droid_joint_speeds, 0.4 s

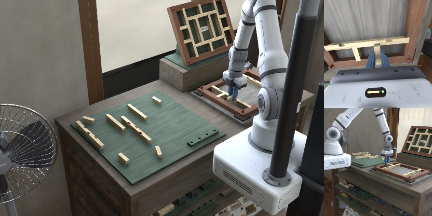R joints 32 35 120 3 23 -124, 492 -238 65, 0 0 -100, -100 1 0, 15. Torso joints 588. Camera -490 996 996, 65 -53 -54, -63 -78 1

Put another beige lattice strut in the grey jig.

[-0.06, 0.04, 0.03, -0.34, -0.13, 0.37, 1.00, 0.000]
